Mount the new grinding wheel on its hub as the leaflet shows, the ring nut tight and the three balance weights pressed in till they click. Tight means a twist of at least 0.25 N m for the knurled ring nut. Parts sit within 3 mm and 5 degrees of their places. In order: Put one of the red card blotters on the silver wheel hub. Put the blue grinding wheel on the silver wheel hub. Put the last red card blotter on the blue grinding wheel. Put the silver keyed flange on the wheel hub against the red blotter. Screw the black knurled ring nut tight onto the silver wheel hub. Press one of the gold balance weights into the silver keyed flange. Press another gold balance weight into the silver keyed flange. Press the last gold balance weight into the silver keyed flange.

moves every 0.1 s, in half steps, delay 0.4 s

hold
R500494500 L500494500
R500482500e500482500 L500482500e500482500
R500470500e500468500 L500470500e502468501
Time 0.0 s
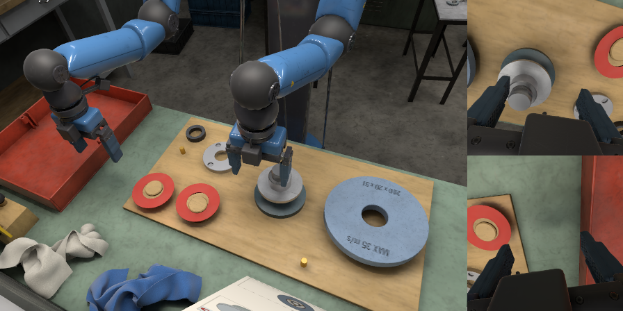C549 R407639376500600500407500537094e444596445 L500639352500600500407500537094e544601416

R502472501e500470500 L502472501e502470501
R500486503e502486501 L500486503e502486501
hold
L500500500
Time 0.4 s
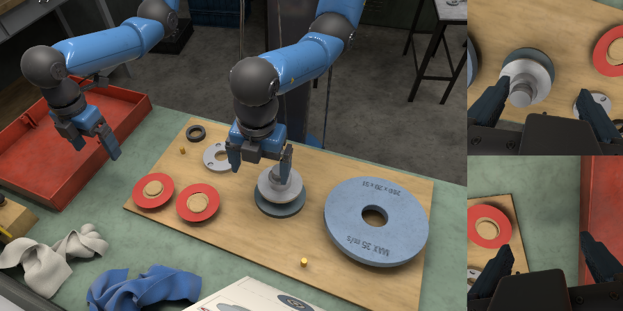C549 R406636376500600500407500537094e444595445 L500636352500600500407500537094e544600416

hold
hold
hold
B500507497
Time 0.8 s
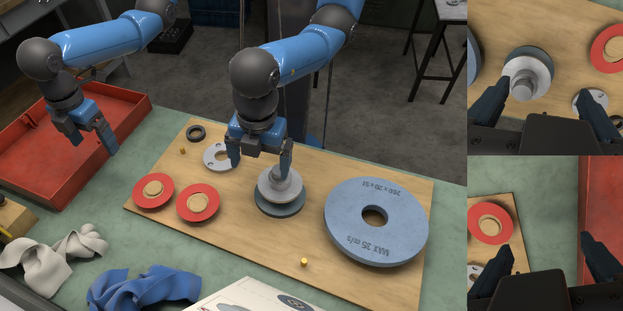C549 R407634376500600500407500537094e444591445 L500634353500600500407500537094e544596416

B501520492
B501534486
B501542483
B501544483
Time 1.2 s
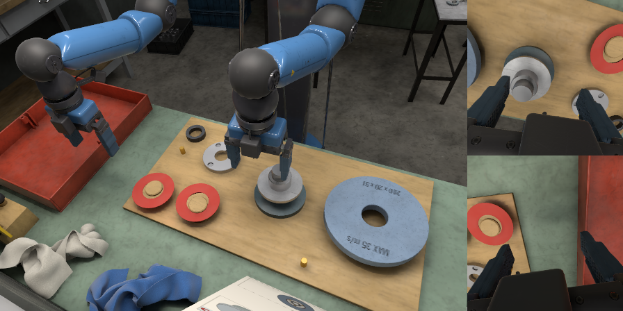C549 R407634376500600500407500537094e444591445 L500634352500600500407500537094e544596416

B502538485
B501525490
B500509496
hold
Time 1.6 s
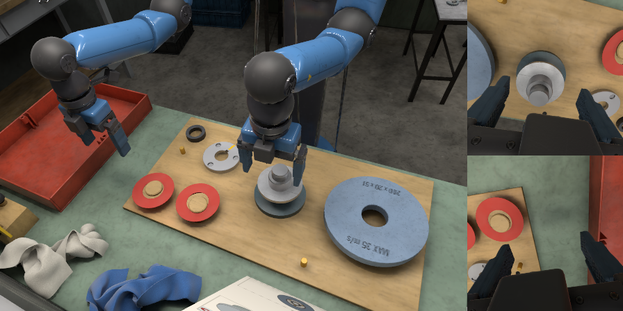C549 R416634375500600500409500541094e454591443 L508634348500600500409500541094e553596410

hold
hold
hold
hold
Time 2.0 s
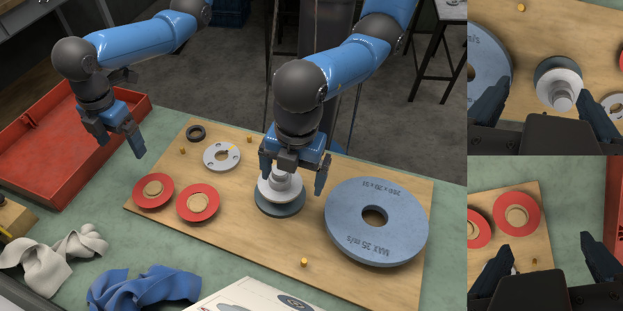C549 R423633373499600501410499543094e464591440 L515634343500600500410499543094e562596404

hold
hold
hold
hold
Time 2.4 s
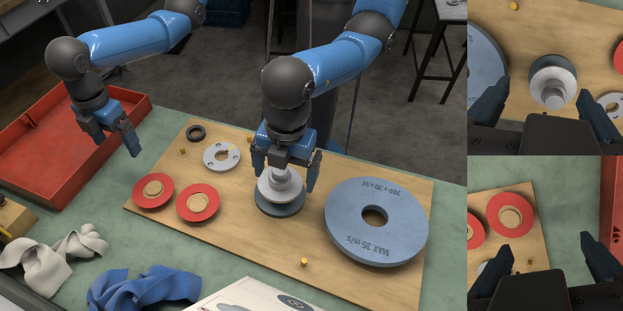C549 R421634375500600500410500543094e463591441 L512634345500600500410500543094e561596405

R515508493500510500500 L500486500497518500460
R537514483498524499500 L507474497495540504460
R557524472498536499500 L510470497493556507460
R570532464500544497500 L508470499491570509460
